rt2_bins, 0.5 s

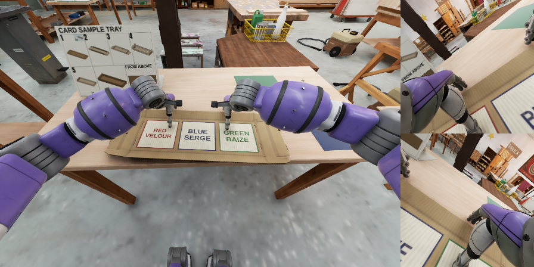R 593 -93 862, 4 0 -100, 100 0 4, 96, tips 15 -8 124, 21 102 125, 4 102 125, -12 103 121. L 594 145 863, 4 0 -100, -100 0 -4, 96, tips 15 9 124, 21 -102 125, 4 -102 125, -13 -103 121. Base. Camera 172 3 1274, 62 3 -79, 4 -100 0

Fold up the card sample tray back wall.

0 127 128 120 128 137 126 0 128 128 128 128 128 128 128 128 128 128 128 128 128 128 120 127 136 127 0 128 128 128 128 128 128 128 128 128 128 128 128 128 128 128
